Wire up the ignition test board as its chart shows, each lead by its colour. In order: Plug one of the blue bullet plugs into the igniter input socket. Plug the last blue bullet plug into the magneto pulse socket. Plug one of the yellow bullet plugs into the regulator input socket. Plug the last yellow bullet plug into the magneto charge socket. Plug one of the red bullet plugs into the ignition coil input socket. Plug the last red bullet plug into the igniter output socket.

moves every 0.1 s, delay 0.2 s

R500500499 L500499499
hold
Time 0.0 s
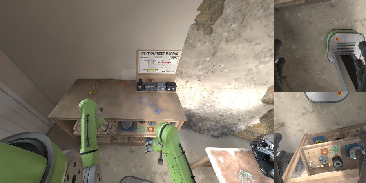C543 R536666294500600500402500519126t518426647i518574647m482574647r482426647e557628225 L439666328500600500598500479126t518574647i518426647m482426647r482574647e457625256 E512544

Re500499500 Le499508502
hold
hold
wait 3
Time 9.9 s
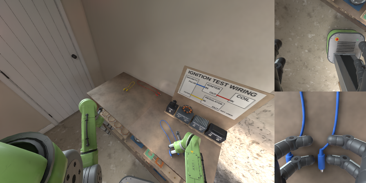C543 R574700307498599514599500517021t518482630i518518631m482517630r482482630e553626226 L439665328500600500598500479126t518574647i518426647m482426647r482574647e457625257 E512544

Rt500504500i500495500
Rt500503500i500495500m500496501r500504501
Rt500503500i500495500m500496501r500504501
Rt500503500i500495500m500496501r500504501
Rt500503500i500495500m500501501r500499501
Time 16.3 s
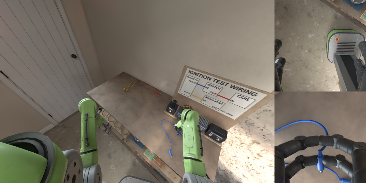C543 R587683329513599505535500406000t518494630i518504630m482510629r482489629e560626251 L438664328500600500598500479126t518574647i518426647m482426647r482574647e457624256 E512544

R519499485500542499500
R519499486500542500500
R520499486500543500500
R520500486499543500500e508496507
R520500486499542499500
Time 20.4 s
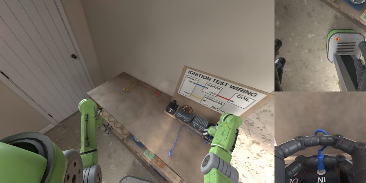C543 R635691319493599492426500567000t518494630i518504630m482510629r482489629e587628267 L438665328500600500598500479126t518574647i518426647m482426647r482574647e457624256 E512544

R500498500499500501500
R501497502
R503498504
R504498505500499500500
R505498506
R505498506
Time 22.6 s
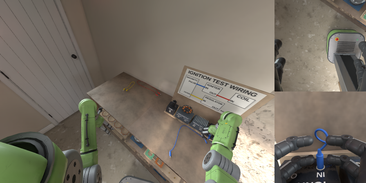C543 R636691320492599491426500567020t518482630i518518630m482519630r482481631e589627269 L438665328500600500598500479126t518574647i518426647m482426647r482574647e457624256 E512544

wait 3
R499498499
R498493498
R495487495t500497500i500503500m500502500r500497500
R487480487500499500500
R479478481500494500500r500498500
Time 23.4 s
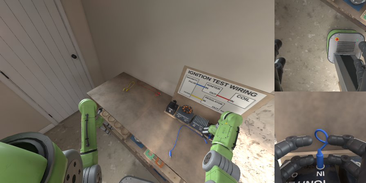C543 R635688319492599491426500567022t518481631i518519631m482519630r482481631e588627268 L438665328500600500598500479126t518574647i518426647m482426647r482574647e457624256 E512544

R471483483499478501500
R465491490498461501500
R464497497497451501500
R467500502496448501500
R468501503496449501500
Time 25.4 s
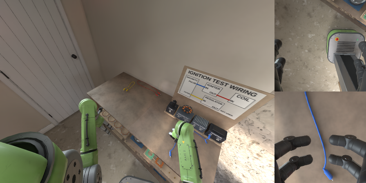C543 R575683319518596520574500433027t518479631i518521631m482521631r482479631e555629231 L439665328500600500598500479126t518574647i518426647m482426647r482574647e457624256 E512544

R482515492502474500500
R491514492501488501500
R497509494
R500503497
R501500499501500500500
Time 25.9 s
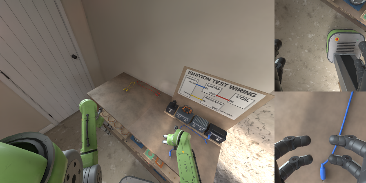C543 R565691316507596528597500477027t518479631i518521631m482521631r482479631e554629222 L439666328500600500598500479126t518574647i518426647m482426647r482574647e457625257 E512544

hold
hold
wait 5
R500501494
R499504488e499504489
R497508480500499500500e498508482 Le500501500
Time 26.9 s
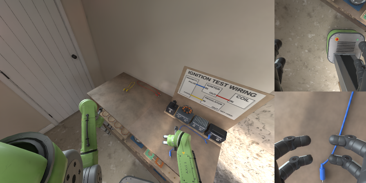C543 R565691316506596529597500477027t518479631i518521631m482521631r482479631e554629220 L438666328500600500598500479126t518574647i518426647m482426647r482574647e457625256 E512544

R495511476500498500500
R495514478
R497516483t500503500i500497500m500498500r500502500
R498515490t500503499i500497499m500497499r500503499
R499511496499500500500t500503500i500498500m500498500r500502500
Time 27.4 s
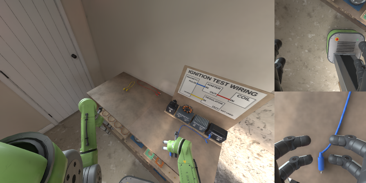C543 R564695307506596529598500479027t518479631i518521631m482521631r482479631e554630211 L439664328500600500598500479126t518574647i518426647m482426647r482574647e457624257 E512544

R500507499496500501500t500504500i500495500m500495500r500505500
R500504500494500501500
R500503500492500502500t500503500i500495500m500496501r500504501
R501503499492500502500t500503500i500495500m500496501r500504501
R501502500494500501500t500503500i500495500m500496501r500504501
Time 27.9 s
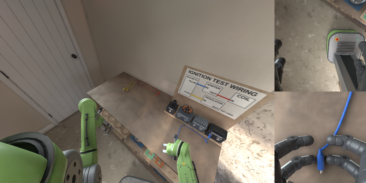C543 R563699305505597523598500479016t518484631i518516631m482516630r482485630e554630215 L439664328500600500598500479126t518574647i518426647m482426647r482574647e457624257 E512544

Rt500503500i500495500m500496501r500504501
Rt500504500i500495500m500501501r500499501
Rt500504500i500495500
R501502499499500501500t500504500i500495500
Rt500504500i500495500
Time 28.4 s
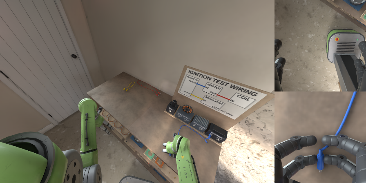C543 R563699305504599516598500479004t518489631i518509631m482513630r482487630e554630218 L439664328500600500598500479126t518574647i518426647m482426647r482574647e457624257 E512544

Rt500504500i500497500
R500501498t500504500
Rt500503497i500493496m500495498r500506498
R500501499499500500500t500508493i500485489m500486493r500514493
R500501499t500513489i500477482m500478486r500521486
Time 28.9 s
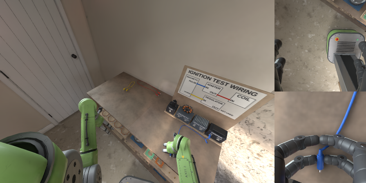C543 R563699305503599515598501479000t518493632i518506632m482513630r482487630e554630218 L439664328500600500598500479126t518574647i518426647m482426647r482574647e457624256 E512544

R500501499t500515489i500477481m500477485r500522485
hold
R500500500499500500500i500477482m500479486
R500498500
R500495500
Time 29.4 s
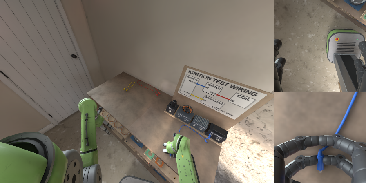C543 R563699305503599514598500479000t518494630i518504630m482511629r482489629e554631219 L438664328500600500598500479126t518574647i518426647m482426647r482574647e457624256 E512544

R500489500
R500485499
R500483499
R500484499
R500487500
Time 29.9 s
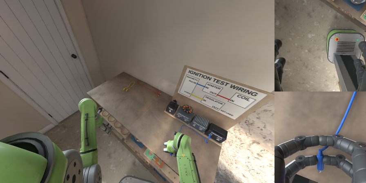C543 R563694304503599514598500479000t518494630i518504630m482511629r482489629e554629219 L438664328500600500598500479126t518574647i518426647m482426647r482574647e457624256 E512544

R500492499
hold
hold
R500499500
hold
hold
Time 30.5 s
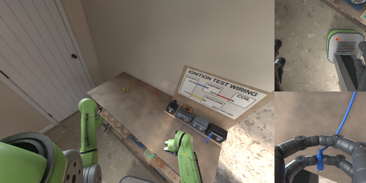C543 R563690304503599513598500479000t518494630i518504630m482511629r482489629e554628219 L438664328500600500598500479126t518574647i518426647m482426647r482574647e457624256 E512544

R501498505500504500500
R502496513500510500500e502509514 Le500499500
R504492525500520500500
R505490533500528500500
R506489537500534500500
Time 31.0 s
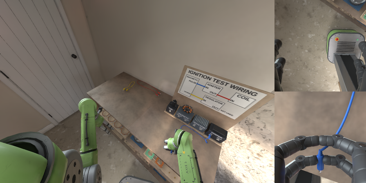C543 R564688308504599513595500470000t518494630i518504630m482511629r482489629e555630225 L439663328500600500598500479126t518574647i518426647m482426647r482574647e457623257 E512544

R506490535500538500500
R505491529501540500500
R505494522501541500500
R505496517500541499500
R505496515500541499500
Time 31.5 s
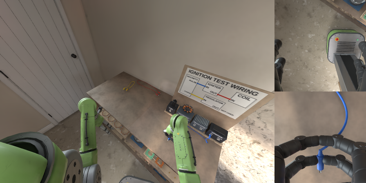C543 R567684324510599509563500422000t518494630i518504630m482511629r482489629e556630242 L438663328500600500598500479126t518574647i518426647m482426647r482574647e457622256 E512544

R504497514501541500500
R505499512501542500500e502493525
R500499499500500500500e500500500
hold
hold
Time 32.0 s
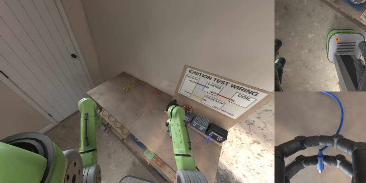C543 R570683332514599499494500400000t518494630i518504630m482511629r482489629e557629256 L438664328500600500598500479126t518574647i518426647m482426647r482574647e457623256 E512544

R500498499
hold
hold
hold
hold
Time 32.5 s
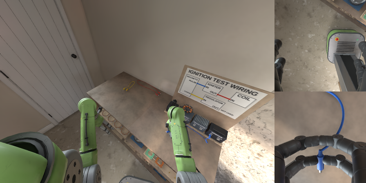C543 R569683331514599501509500400000t518494630i518504630m482511629r482489629e556630254 L438663328500600500598500479126t518574647i518426647m482426647r482574647e457622256 E512544

R501499499500504500500 L499501503
R501499501500509500500 L498503509
R502500504500517500500 L497506514
R503501507500525500500 L496508517
R505500509500533500500 L495508518
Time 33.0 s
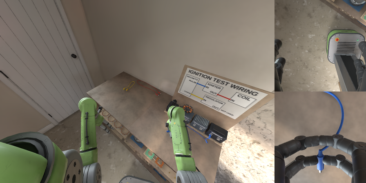C543 R569683332514599501503500400000t518494630i518504630m482511629r482489629e556630255 L438664330500600500598500479126t518574647i518426647m482426647r482574647e457623258 E512544

R506499509500538499500 L494507518
R507499509500540499500 L495506518
R506499510500541500500 L495506518
R506498510500541500500 L497506515
R506498510500540500500 L498506511
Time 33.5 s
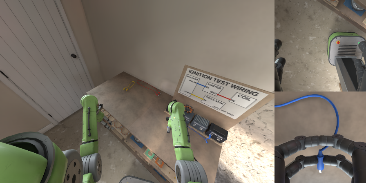C543 R572683335513599492447500415000t518494630i518504630m482511629r482489629e558629264 L435668339500600499598499479126t518574647i518426647m482426647r482574647e454624267 E512544

R507499510500540499500 L499503506
R507500510500541500500
R507500509500541500500
R507499509500540500500
R508500510500540500500
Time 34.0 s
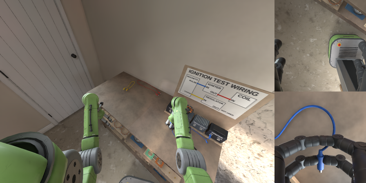C544 R575683341504599485404500473000t518494630i518504630m482511629r482489629e561628274 L434671345500600500598500479126t518574647i518426647m482426647r482574647e453625271 E512544

R508502511500541500500
R510504514500540500500
R513506516501537500500
R515510518501525500500
R516514519501511500500 L500499498
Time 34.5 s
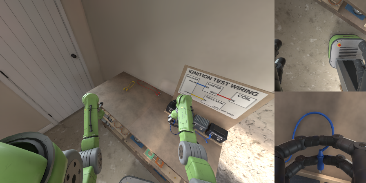C543 R578684347493599485410501544000t518494630i518504630m482511629r482489629e566628281 L434671345500600500598500479126t518574647i518426647m482426647r482574647e453625271 E512544

R514510516
R511504511
R505500505
R502499501
hold
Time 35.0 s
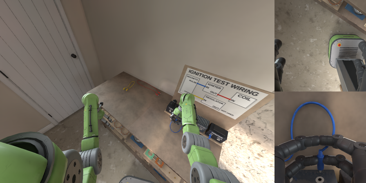C544 R585689356490599487422500563000t518494630i518504630m482511629r482489629e571623290 L434671344500600500598500479126t518574647i518426647m482426647r482574647e453625271 E512544

hold
hold
hold
hold
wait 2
R501499500501500499500
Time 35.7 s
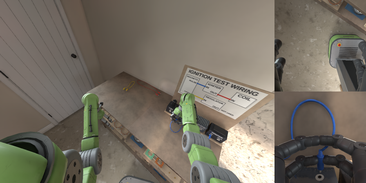C544 R585689356490599487422500563000t518494630i518504630m482511629r482489629e571623290 L434671345500600500598500479126t518574647i518426647m482426647r482574647e453625271 E512544

R503499501502500498500
R505500502
R506500503501500499500 L500499499
R505499503
R503499502
hold
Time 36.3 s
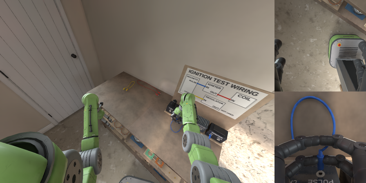C544 R588689358492599489422500563000t518494630i518504630m482511629r482489629e572622291 L434671345500600500598500479126t518574647i518426647m482426647r482574647e453625271 E512544

hold
hold
hold
R502499501500500501500
R503498502499500501500
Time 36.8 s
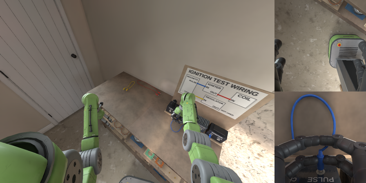C543 R588689358492599489422500563000t518494630i518504630m482511629r482489629e572622291 L434671345500600500598500479126t518574647i518426647m482426647r482574647e453625271 E512544

R504498503499500501500
R505499504
R505499505
R506498505
R505499504500500500500
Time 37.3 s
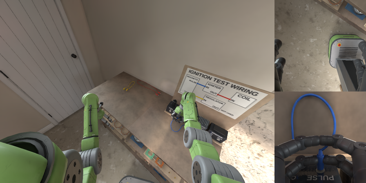C543 R589690360491599488422500563000t518494630i518504630m482511629r482489629e574619294 L434671345500600500598500479126t518574647i518426647m482426647r482574647e453625272 E512544

R503499502
R501498501
R500498499
R499498499
hold
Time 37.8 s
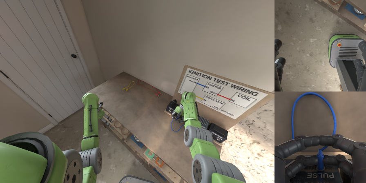C543 R589689360491599488422500563000t518494630i518504630m482511629r482489629e574618295 L434671345500600500598500479126t518574647i518426647m482426647r482574647e453625272 E512544

R500498499
hold
hold
Rr500521486
Rt500508494i500485489m500485491r500515491
R500499500t500496499i500502497m500497498r500503498
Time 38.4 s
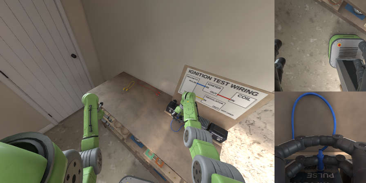C543 R589689360491599488422500563000t518494630i518504630m482511629r482489629e573619294 L434671345500600500598500479126t518574647i518426647m482426647r482574647e453625271 E512544

Rt500488501i500513500m500507501r500494501
Rt500488502i500515501m500509502r500492502
Rm500509501r500492501
R500500498t500497500m500504501r500494501
hold
hold
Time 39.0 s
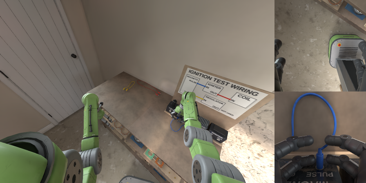C544 R589689360491599488422500563019t518482631i518517631m482519631r482481631e573618294 L434671345500600500598500479126t518574647i518426647m482426647r482574647e453625271 E512544

Ri500501500
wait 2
Rr500501500
hold
R500498498r500502500
R498494497
R496488494t500497500i500503500m500502500r500499500
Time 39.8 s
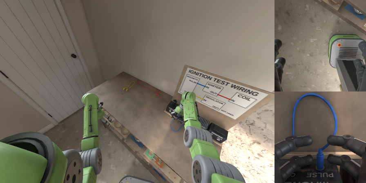C544 R589689360491599488422500563021t518481630i518518631m482519631r482480631e573618294 L434671345500600500598500479126t518574647i518426647m482426647r482574647e453625271 E512544

R490481488
R484477480i500502500
R479476473
R476477470
R480483476
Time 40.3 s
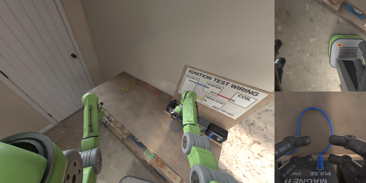C544 R584681354491599489422500563026t518479630i518521631m482521631r482479631e571623288 L434671344500600500598500479126t518574647i518426647m482426647r482574647e453625271 E512544

R488490485
R495496493
hold
hold
R500499499
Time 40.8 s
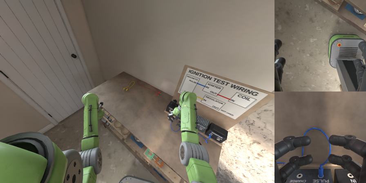C543 R578675346491599488422500563027t518479630i518521631m482521631r482479631e566627279 L434671345500600500598500479126t518574647i518426647m482426647r482574647e453625271 E512544

hold
hold
R499499498
R500498498
R500499498
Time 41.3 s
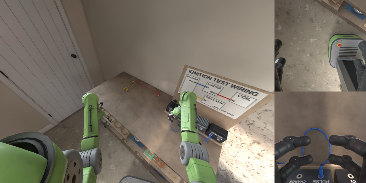C543 R577675346491599488422500563027t518479630i518521631m482521631r482479631e566627280 L434671345500600500598500479126t518574647i518426647m482426647r482574647e453625271 E512544

hold
hold
hold
B502503503
B508512510
B516524520
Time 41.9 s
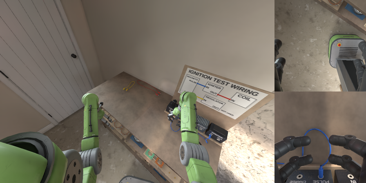C543 R577675346491599488422500563027t518479630i518521631m482521631r482479631e566627280 L434671345500600500598500479126t518574647i518426647m482426647r482574647e453625271 E512544

B523536530
B529546538
B532551543
B532552543
B530548541
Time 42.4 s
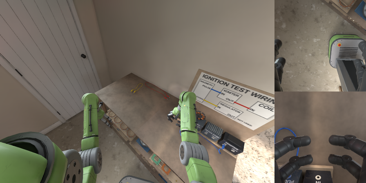C543 R576675347490599488422500563027t518479630i518521631m482521631r482479631e561627284 L433670345500600500598500479126t518574647i518426647m482426647r482574647e448625274 E512544

B526541535
B519530526
B511517515
B506508507
B509509509
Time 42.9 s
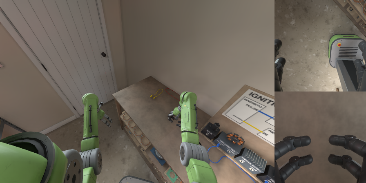C544 R579675344491599488422501563027t518479630i518521631m482521631r482479631e568627278 L435671343501600500598499479126t518574647i518426647m482426647r482574647e455625269 E512544

B519518518
B530528529
B538537537
B543543542
B544544543
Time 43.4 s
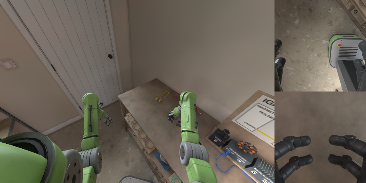C543 R576675348490599489422499563027t518479630i518521631m482521631r482479631e560627287 L432669347499600501598501479126t518574647i518426647m482426647r482574647e447625277 E512544

B542541541
B536535536
B528527528
B517518518
B507508508
